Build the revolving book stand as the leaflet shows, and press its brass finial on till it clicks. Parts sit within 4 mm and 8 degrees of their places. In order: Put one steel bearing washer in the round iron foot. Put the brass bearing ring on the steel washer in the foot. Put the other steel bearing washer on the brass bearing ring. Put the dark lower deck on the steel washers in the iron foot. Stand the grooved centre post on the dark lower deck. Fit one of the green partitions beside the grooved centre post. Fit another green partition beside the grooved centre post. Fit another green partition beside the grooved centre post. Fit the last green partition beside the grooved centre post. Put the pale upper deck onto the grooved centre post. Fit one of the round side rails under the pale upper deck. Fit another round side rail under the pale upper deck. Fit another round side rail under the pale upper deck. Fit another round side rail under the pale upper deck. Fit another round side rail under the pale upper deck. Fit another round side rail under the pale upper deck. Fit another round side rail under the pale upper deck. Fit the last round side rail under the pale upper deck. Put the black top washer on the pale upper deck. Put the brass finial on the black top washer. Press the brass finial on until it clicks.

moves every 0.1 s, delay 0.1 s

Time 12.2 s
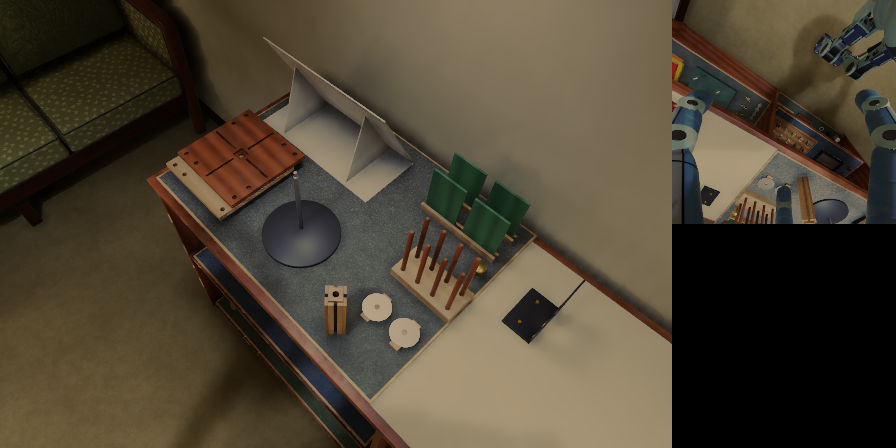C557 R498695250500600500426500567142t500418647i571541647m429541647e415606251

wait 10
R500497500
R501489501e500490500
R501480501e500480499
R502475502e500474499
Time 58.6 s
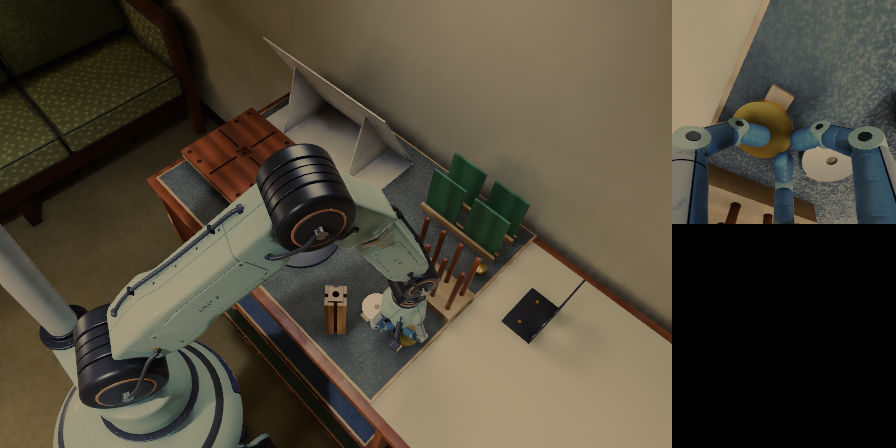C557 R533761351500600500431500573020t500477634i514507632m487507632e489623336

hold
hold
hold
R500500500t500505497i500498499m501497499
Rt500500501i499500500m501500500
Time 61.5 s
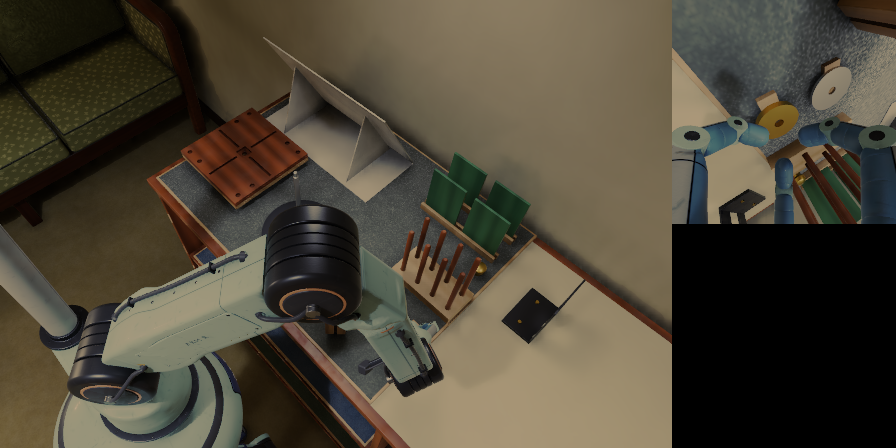C557 R535752341509584554512445583032t500476633i521511633m480512633e492620312

hold
hold
hold
hold
Rt500511504i501501504m499501504
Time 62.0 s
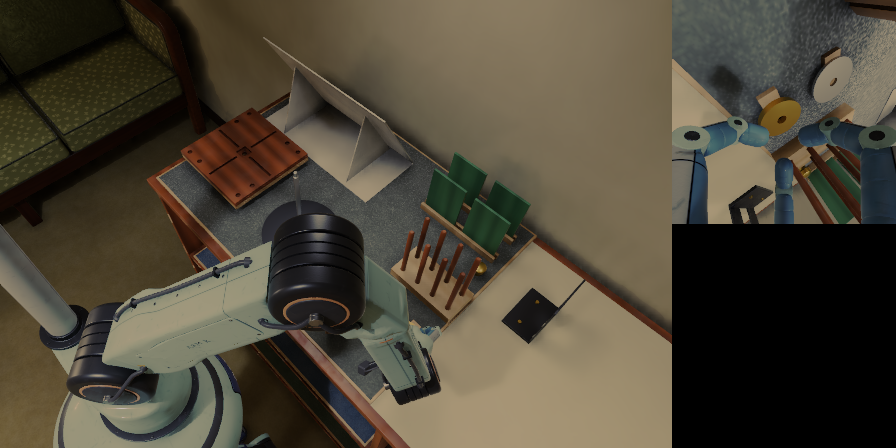C557 R536752341511582557515442580032t500476633i521511633m480512633e493621310

Rt500512503i509506505m491505505
Rt500518494i509506505m491506505
Rt500521489i509506505m490506505
Rt500520487i507504504m493504504
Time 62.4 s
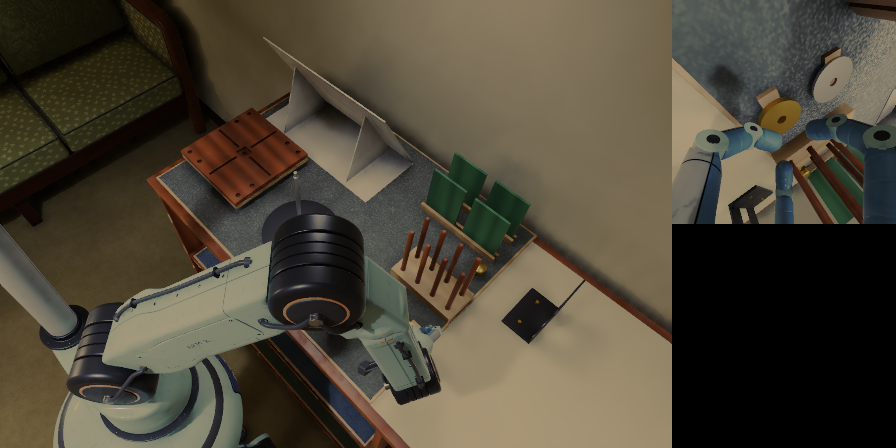C557 R536752341511582557515442580033t500492632i528516638m472516638e493621310

Rt500518486i506503504m494503504
Rt500517484i505503504m495503504
Rt500515482i505503503m495503503
Rt500513482i505503503m495503503
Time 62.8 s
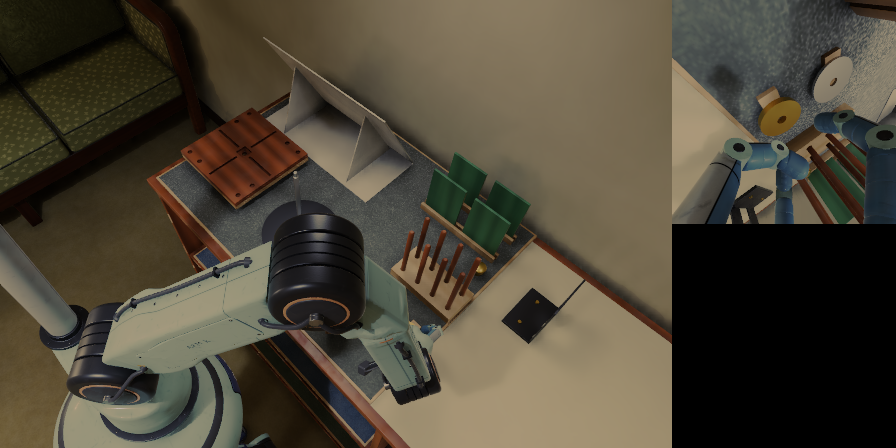C557 R536752341511582557515442580050t500517613i536521644m464521644e493621310

Rt500508488i506503503m494503503
hold
Rt500502499m498501501
R500503500t500500499
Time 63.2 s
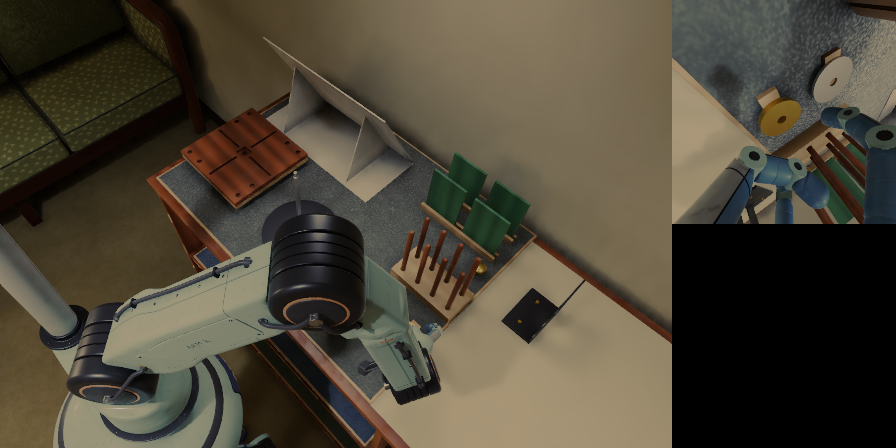C557 R536752341511582557515442580067t500527599i542524647m458524647e493621310

R500515501
R500527501t500500499
R501528501t500501501
R500522500t500501502
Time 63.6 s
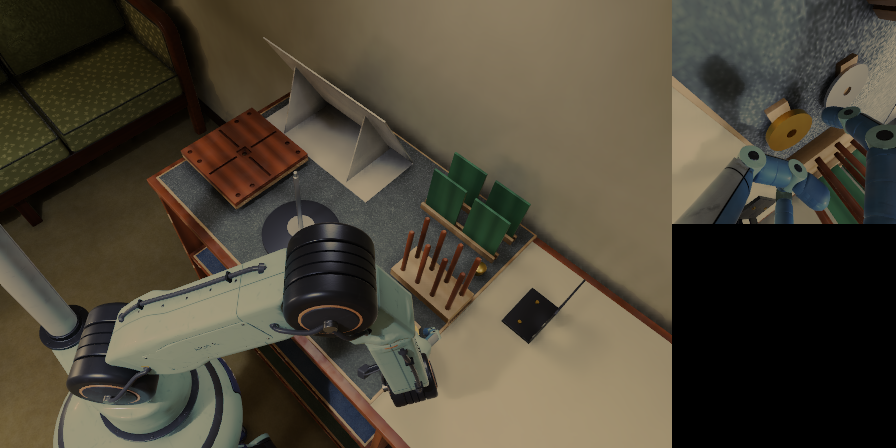C557 R536761341511582557515442580067t500527598i543524647m458524647e498628310

R500512500
Rt500500502
Rt500500503
hold
Ri492495500m508495500
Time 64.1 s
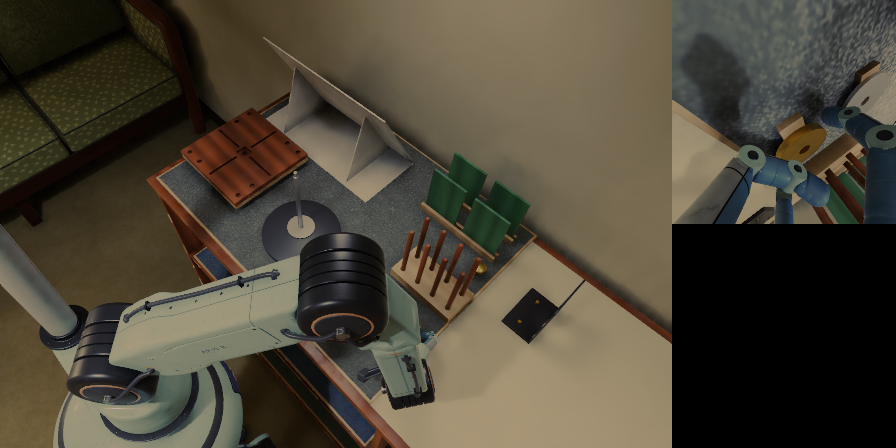C557 R536765341511582556515442580068t500528602i543524647m458524647e500631310

Ri494497501m506497501
Ri494497501m506497501
Ri494497501m506497501
Ri493496500m506496500
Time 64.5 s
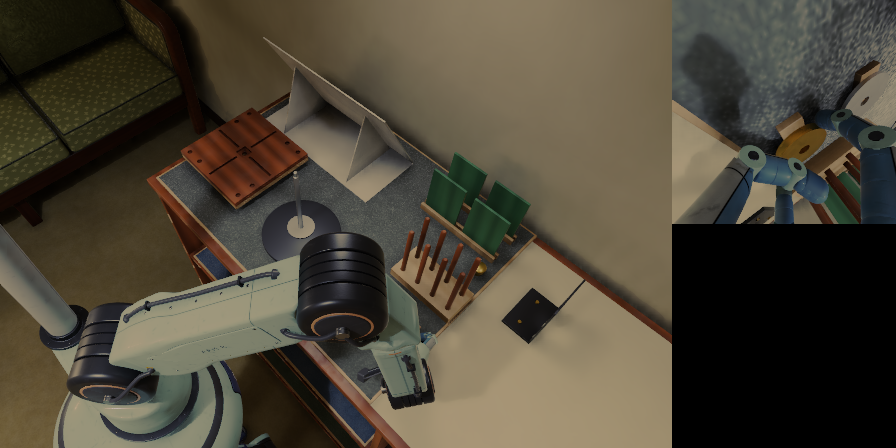C557 R536765341511582556515443580058t500528603i536521648m464521648e500631310

Ri493496500m507496500
Ri492496499m507496499
Rm508497499
Rm507498499
hold
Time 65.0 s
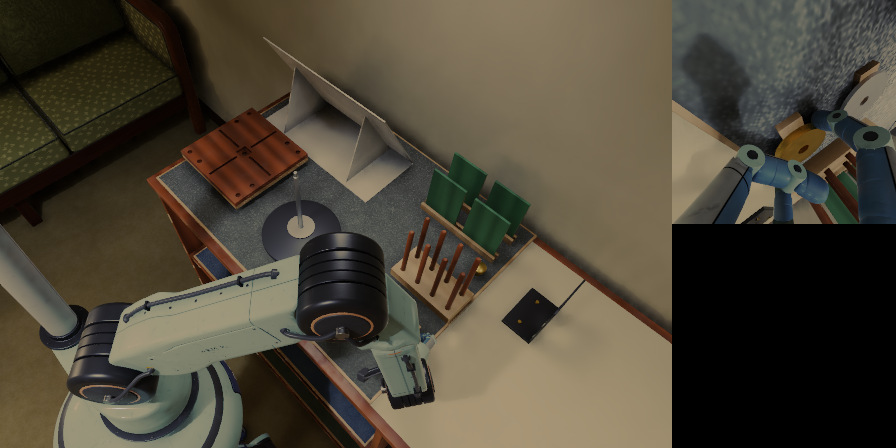C557 R536764341511582557515442580054t500528603i534519648m467518648e500631310

hold
R499490500
R498479503
R494474511500497500500
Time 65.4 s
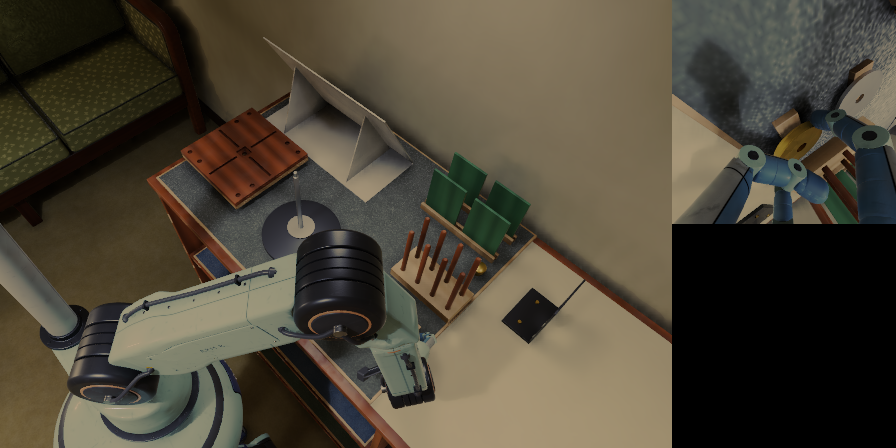C557 R535762341511582556515443580053t500528603i534517648m467517648e499629310

R488473520500494500500
R483471528500491500500
R480468534500489501500
R479467536500486501500
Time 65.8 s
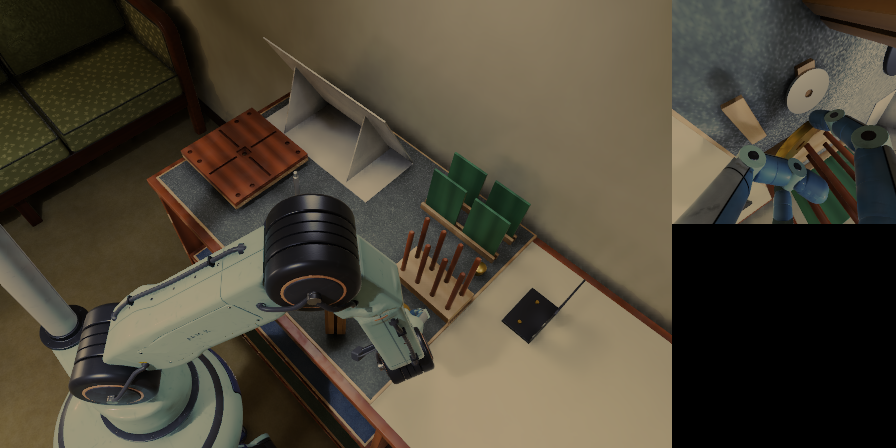C557 R530749351506582557507443582052t500528603i534517648m467517648e492620315

R478467536500484500500
R477467536501483500500
R477468535501483501500
R476468534500482501500
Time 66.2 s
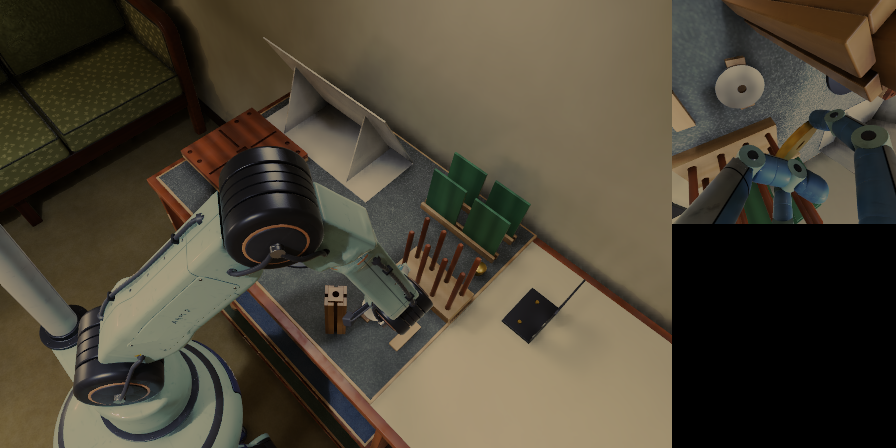C557 R520735367492582557488443581052t500528603i534517648m467517648e481610323

R475467534500482500500
R474468533501482500500
R473468532501482501500
R472468533500482501500
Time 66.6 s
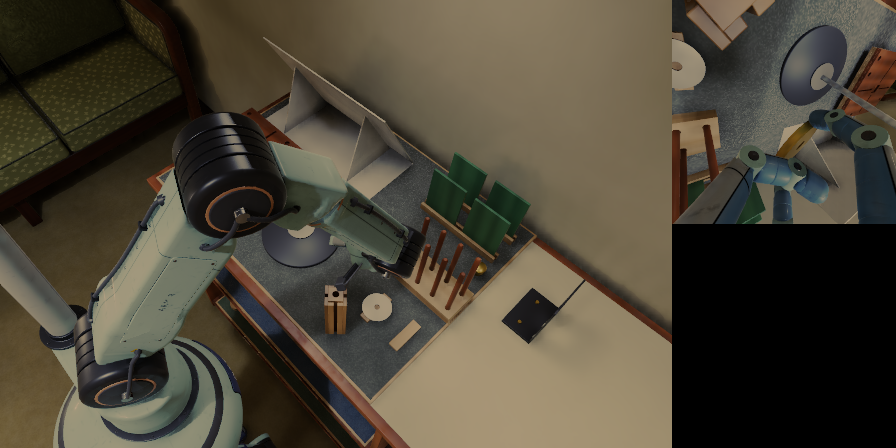C557 R506719383476582551464443574052t500528603i534517648m467517648e468602330

R472469533500482501500
R471471533501483501500
R471472533501485500500
R470474534501486500500
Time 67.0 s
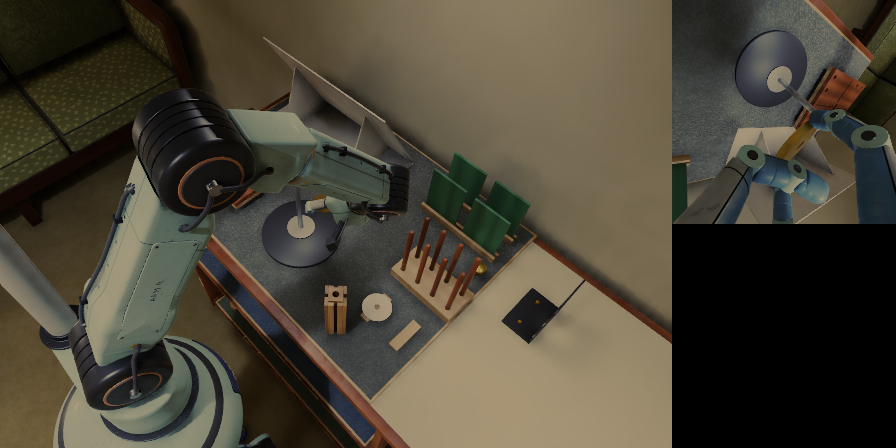C557 R495708396465582544449443564052t500528603i534517648m467517648e461600333

R469477534500487501500
R474484528500490501500
R481489521501494501500
R490494510501497501500
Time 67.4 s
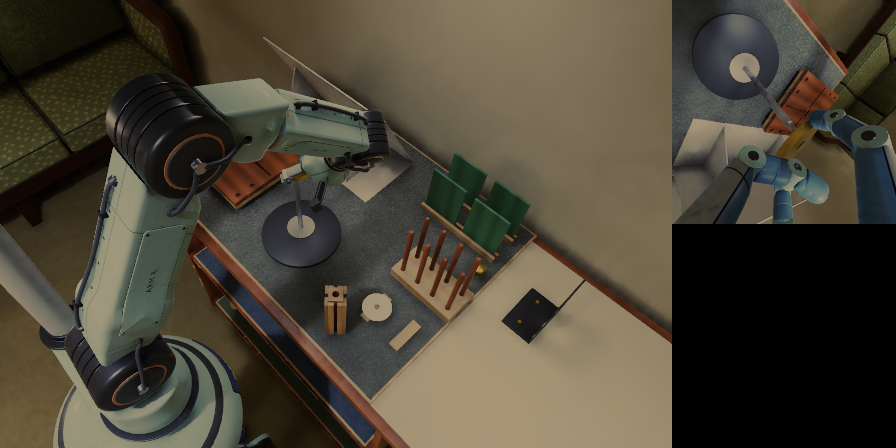C557 R483700409458582537438443555052t500528603i534517648m467517648e455598338

R497498503
hold
hold
R501500500504500504500
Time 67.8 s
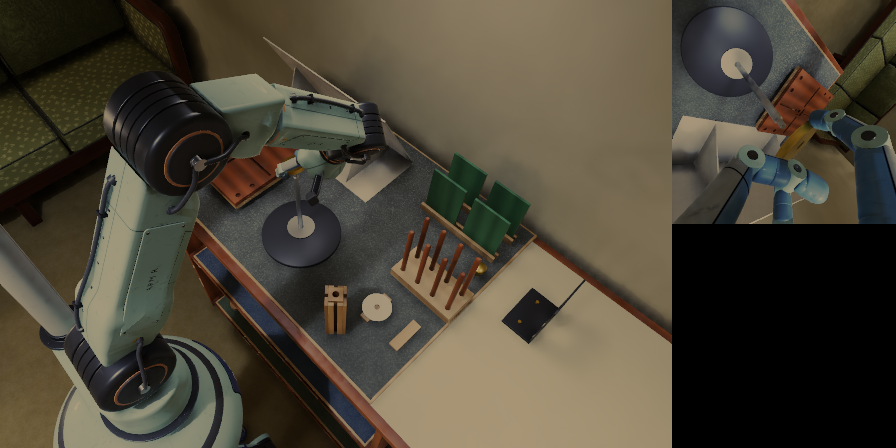C557 R481699410456582537438443554052t500528603i534517648m467517648e454598339

R501501500508500508500
R502502501512500512500
R502502501513500513500
R501502501511500511500
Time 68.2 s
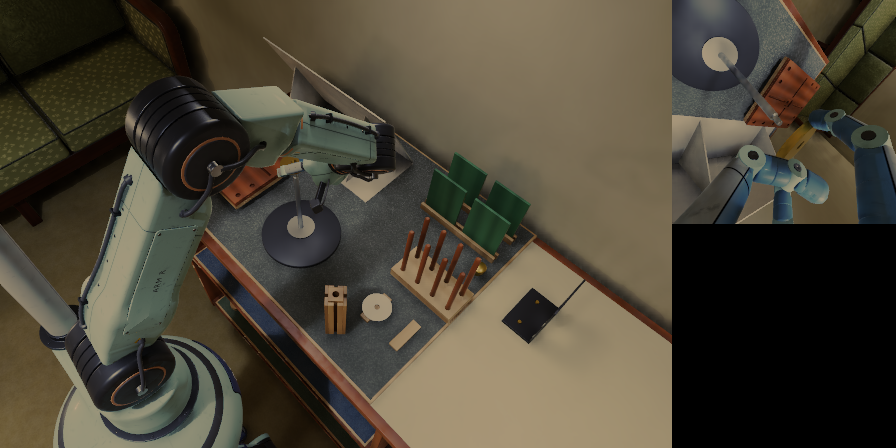C557 R481699411447570547446429545052t500528603i534517648m467517648e459601339

R500501501508500508500
R500500500504500505500
hold
hold
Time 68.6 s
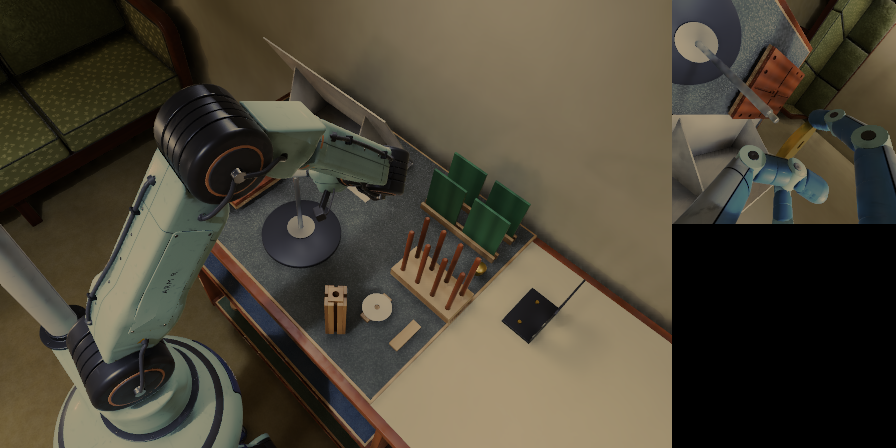C557 R481699411440560553454420538052t500528603i534517648m467517648e465604341

R499506500505500502500
R498513500509500504500
R498517500510500504500
R498517500509500504500
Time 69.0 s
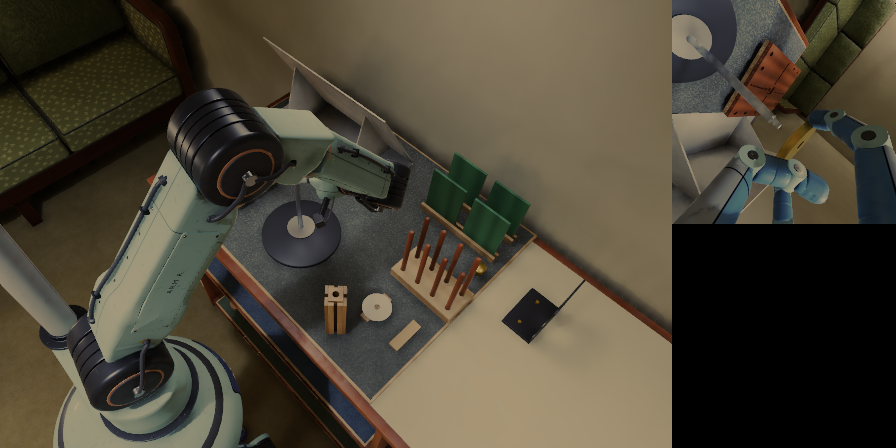C557 R481703412438553558457415531052t500528603i534517648m467517648e467606341

R498516499
R500515500
R500515500
R500516500
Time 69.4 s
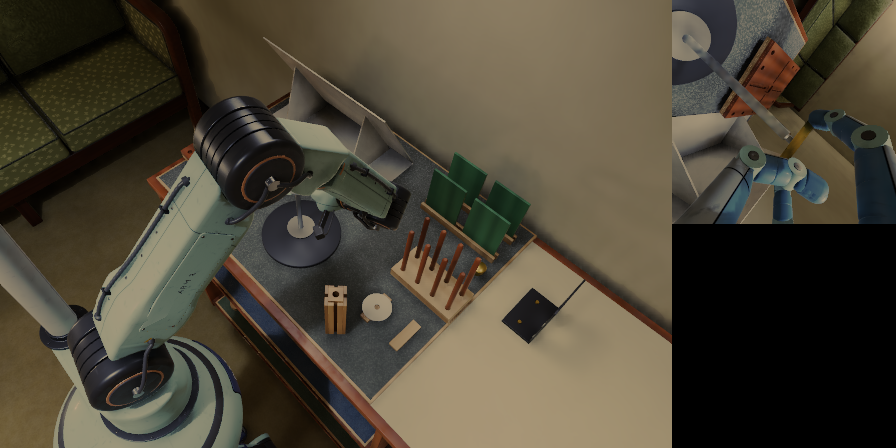C557 R480710412436548561459412526052t500528603i533516648m467517648e474612344

R500521500
R500529500
R500536500
R500541499
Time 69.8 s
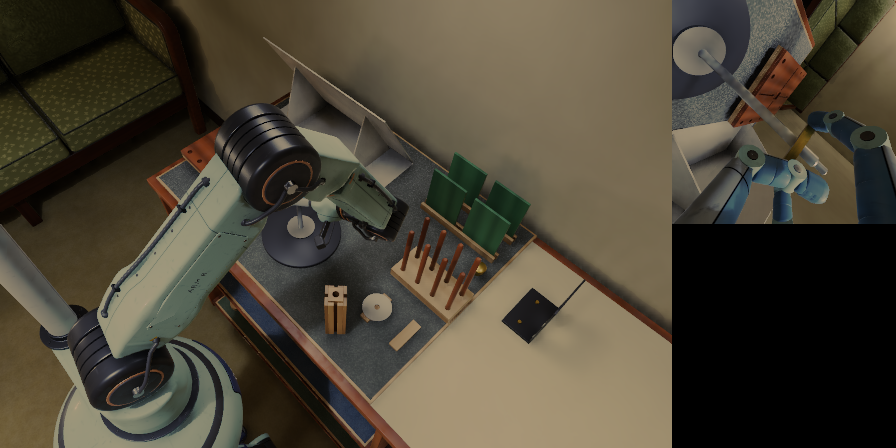C557 R480722412436548561459412526052t500528603i532516648m466517648e479620348

R500543499
R500543500500501500500
R499543500
R500542500
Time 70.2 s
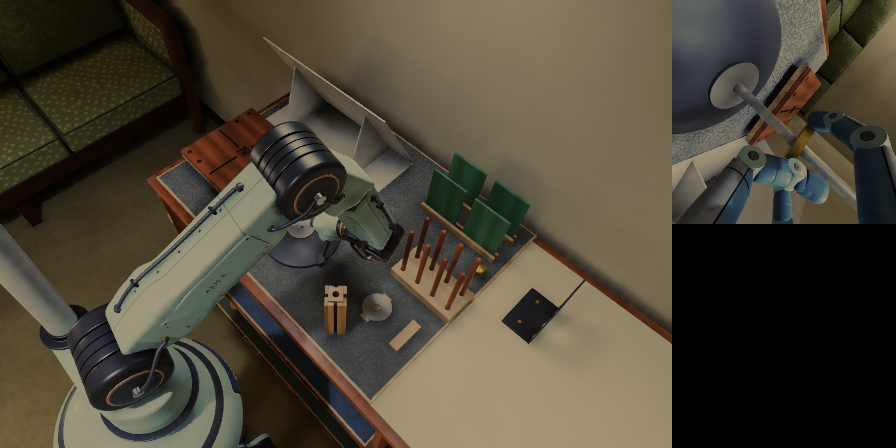C557 R480741412436547561460412526052t500528603i532516648m466517648e487633353

R500540500
R500535500
R500525499
R500516499
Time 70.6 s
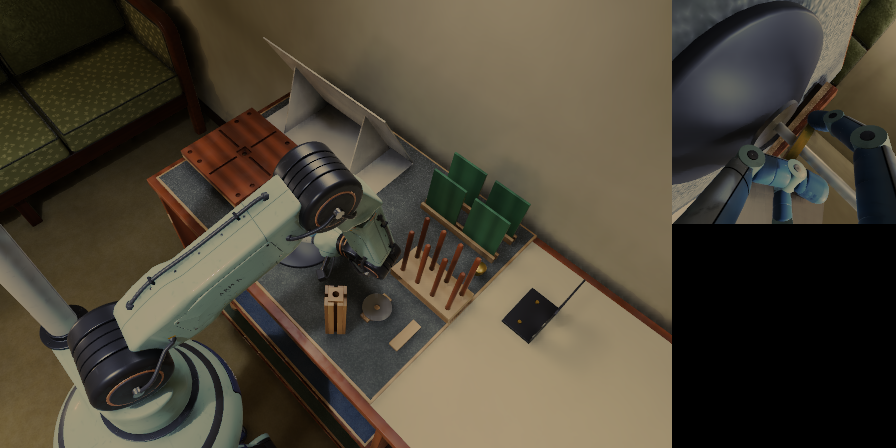C557 R480756412436547561460412526052t500528603i532516648m466516648e492645357

R500508500
R500503500
Rt500499501
Rt500497502
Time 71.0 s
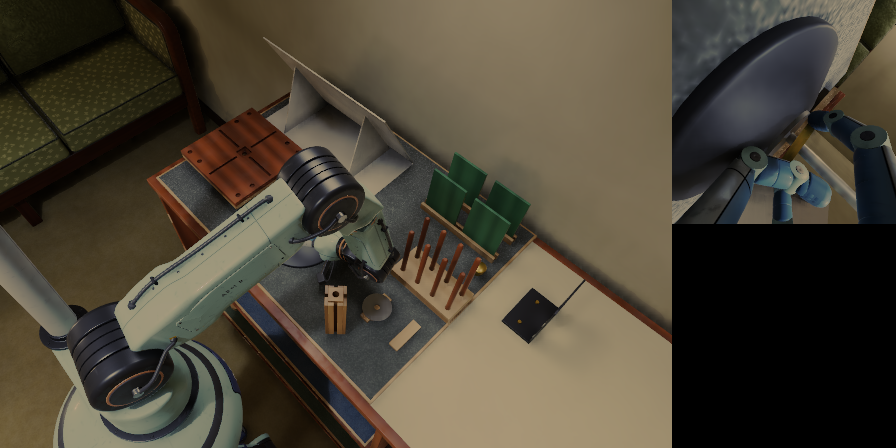C557 R480758412437548561459413527053t500530600i532516648m466517648e492646357

Rt500496504i508505500m492505500
Rt500495507i510506501m490506501
Rt500494510i510506501m490506501
Rt500495507i510505500m490505500
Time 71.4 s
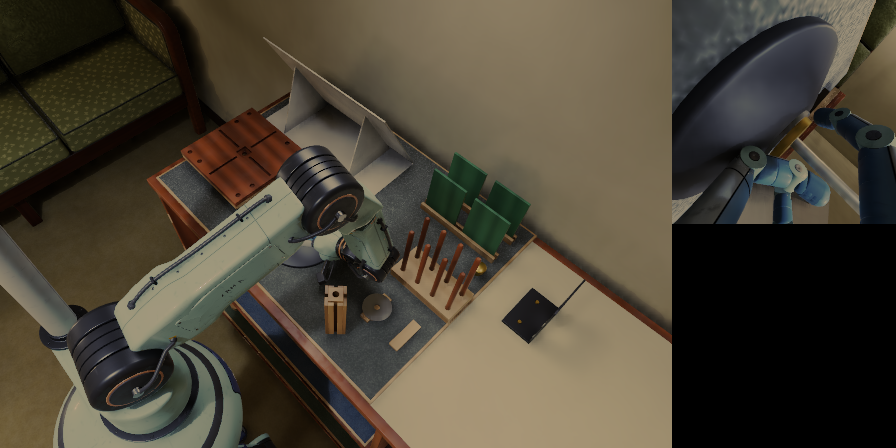C557 R480758412437549561459413527063t500528602i539521649m460521649e492646357

R500502500501500501500t500496502i507504499m494503499
R500503500t500496501m497501499
Rt500497501i502501500
Rt500498502
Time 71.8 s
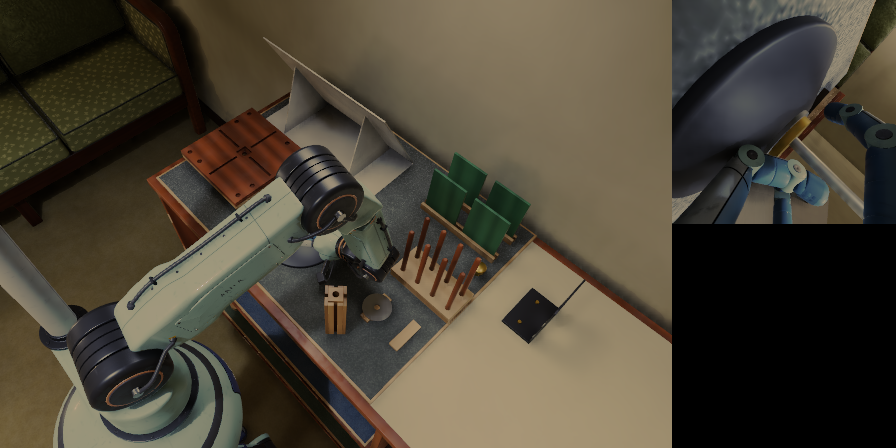C557 R480757412437549561458413527073t500527600i547525648m453524648e492646357

Rt500499505
Rt500499508
Rt500499505
Rt500498501
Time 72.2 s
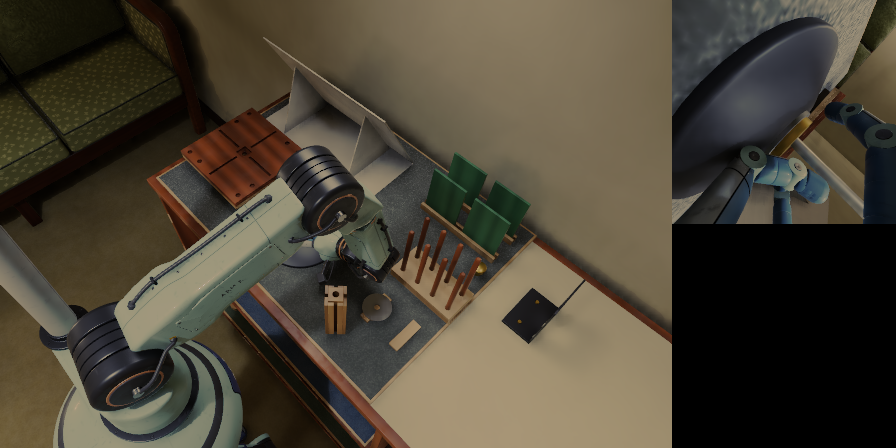C557 R480758411437549561459413527074t500528604i548525649m453524648e492646357

Rt500498500
R501500499t500497499
R508493492t500497501
R516483485t500497502
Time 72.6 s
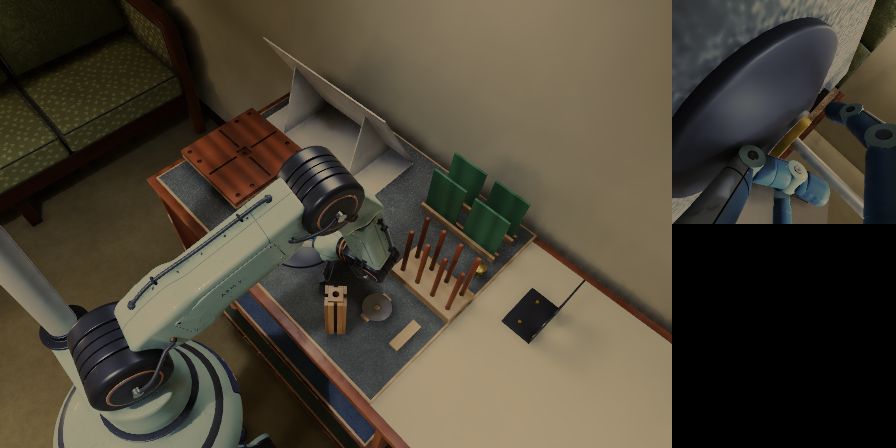C557 R481757411437548561459413527073t500527601i547525649m453524648e492646357

R518469482t500500501i499501499m500501499
R517458484t500502501m500502499
R512452490t500502500m500503499
R508450493i500501499m500502499
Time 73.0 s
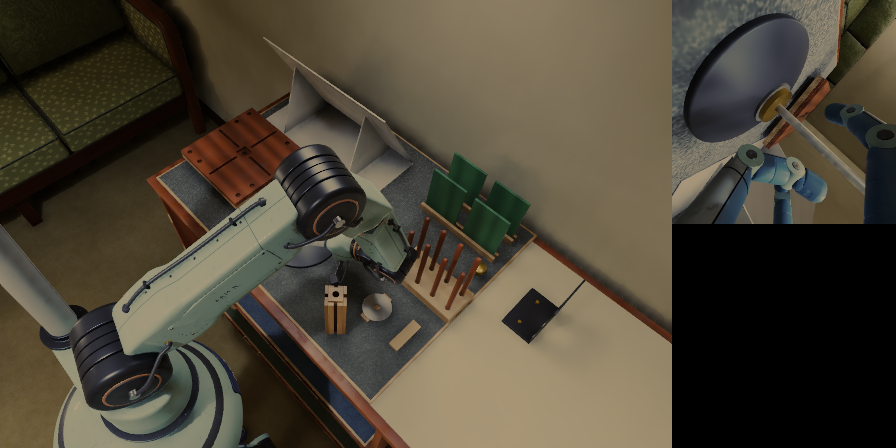C557 R489740404437548562459412526073t500527603i546526648m453526648e491633347

R510450491498501500500t500501499
R515456485497505500500i501501499
R523470475495509499500
R530485467492513498500
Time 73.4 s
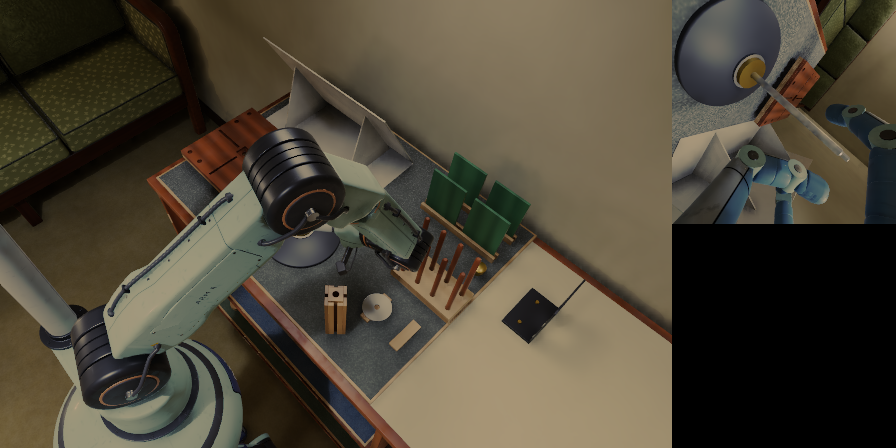C557 R494723399441550563460414531075t500528602i547527647m453526647e485621341

R533499463490516498500
R532509463489518498500
R532516463488519497500
R530520464488519497500
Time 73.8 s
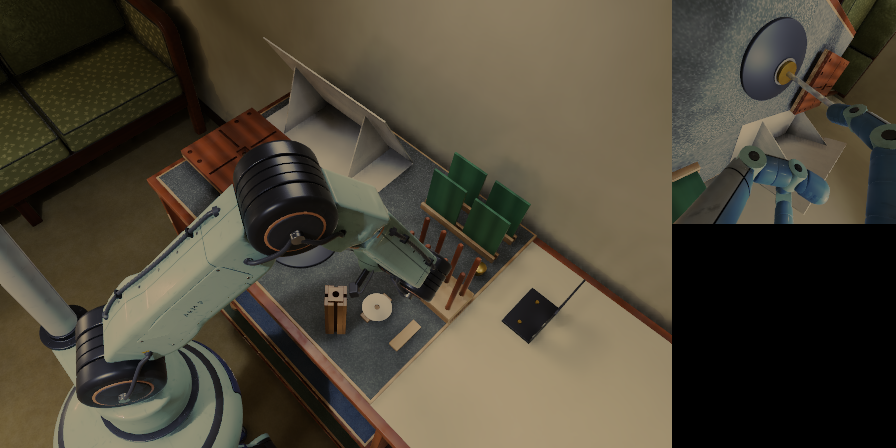C557 R510725381462563567470423556075t500528602i547527647m453527647e484614328

R528523465488520497500
R526526466487520496500
R522531468487519496500
R516536470488519497500
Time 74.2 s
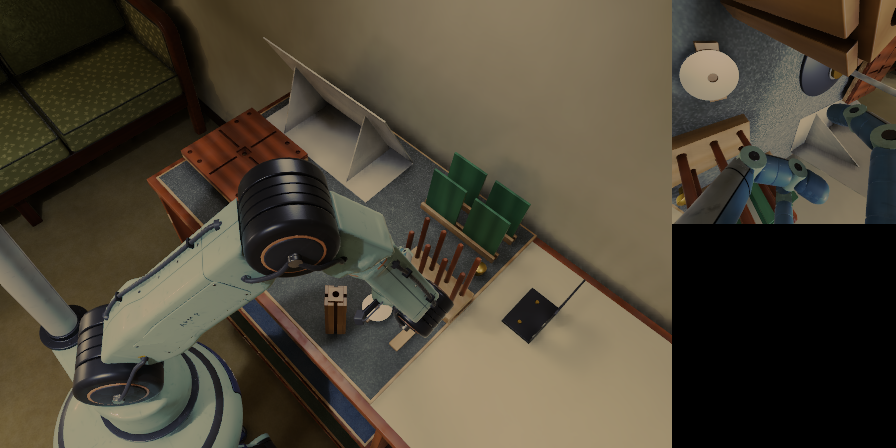C557 R521734368482575564484434573075t500528602i547527647m453527647e485614323

R507541475489517497500
R498543481490515497500
R492538489493511498500
R490527495495507498500
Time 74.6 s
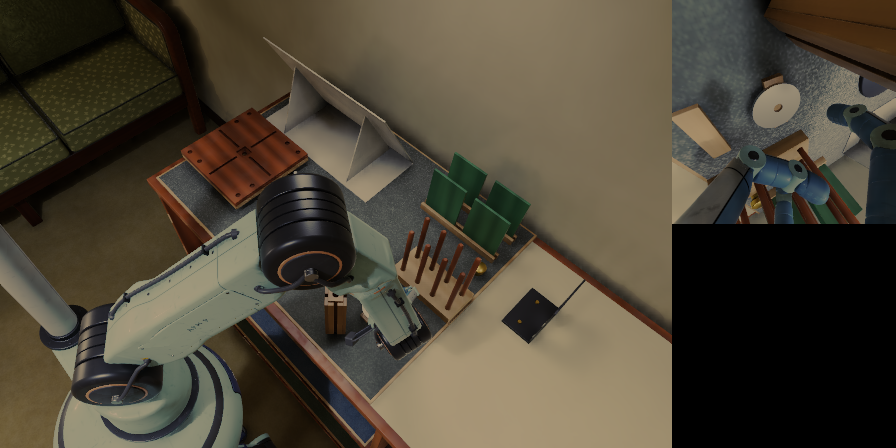C557 R523754357500584554502446584075t500528602i547527647m453527647e491620321

R493514498497504499500
hold
R500501500
hold
R500502500
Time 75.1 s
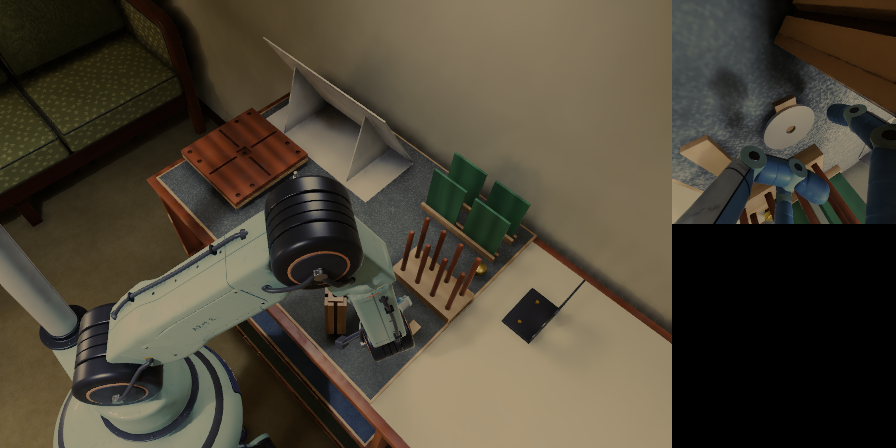C557 R521757356502586552504448585075t500528602i547527647m453527647e492621323

R500508500
R500515500
R501516501
R500513500
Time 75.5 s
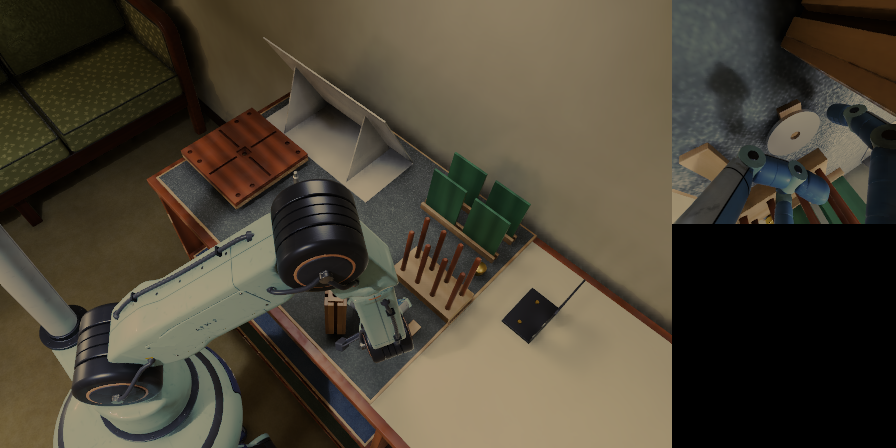C557 R521761356502586552504448586075t500528602i547527647m453527647e494624323

R500507500
hold
R500500500
hold
Ri492496500m508496500
